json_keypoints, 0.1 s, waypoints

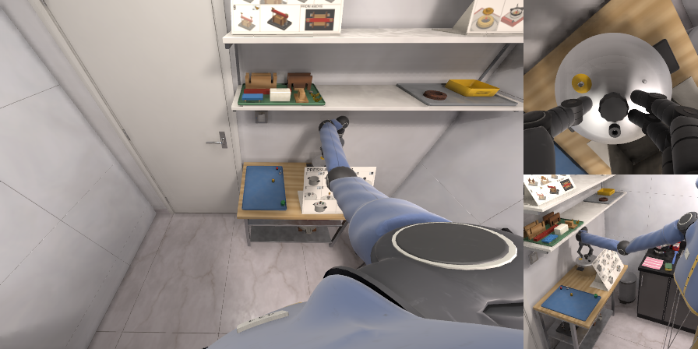R 773 -875 189, 1 0 -100, -91 -41 -1, 52, tips 0 -38 177, 15 37 178, -15 37 178. Base. Head -26 44. Camera 132 -46 951, 64 -31 -70, -44 -90 0
{"arm": {"points": [772.0, -874.2, 309.4, 806.1, -859.9, 189.7, 740.0, -889.2, 189.2], "thumb": [0.0, -37.9, 176.7], "index": [15.2, 37.2, 177.7], "middle": [-15.2, 36.7, 178.1]}, "base": [0.0, 0.0, 0.000], "head": [-0.452, 0.769]}

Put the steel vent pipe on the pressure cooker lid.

{"arm": {"points": [771.8, -874.4, 308.9, 805.2, -860.0, 189.1, 740.1, -889.4, 188.7], "thumb": [0.0, -37.9, 176.9], "index": [15.2, 36.7, 177.6], "middle": [-15.2, 36.4, 178.0]}, "base": [-0.3, -0.4, 0.000], "head": [-0.436, 0.768]}
